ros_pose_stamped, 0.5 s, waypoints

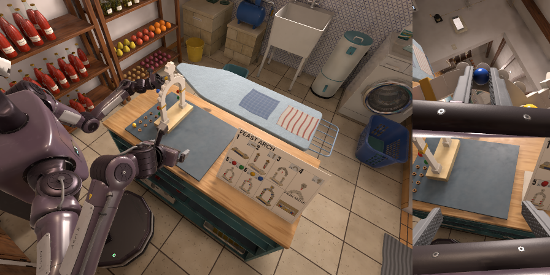R 412 -253 372, 58 41 -71, 57 -82 0, 110. L 695 198 257, 78 -54 31, -47 -17 87, 21. Base. Camera 253 -610 968, 39 44 -81, 80 -60 6
right_pose: {position: {x: 0.4119, y: -0.2532, z: 0.3723}, orientation: {x: -0.882, y: -0.275, z: -0.366, w: 0.116}}
right_gripper: {position: 0.1100}
left_pose: {position: {x: 0.6951, y: 0.1976, z: 0.2570}, orientation: {x: 0.564, y: 0.159, z: 0.519, w: 0.623}}
left_gripper: {position: 0.0208}
base: {forward: 0.0000, left: 0.0000, turn_left: 0.000}

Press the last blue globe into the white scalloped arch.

right_pose: {position: {x: 0.4119, y: -0.2531, z: 0.3724}, orientation: {x: -0.882, y: -0.275, z: -0.366, w: 0.116}}
left_pose: {position: {x: 0.6999, y: 0.1847, z: 0.2605}, orientation: {x: 0.599, y: 0.145, z: 0.517, w: 0.594}}
left_gripper: {position: 0.0000}
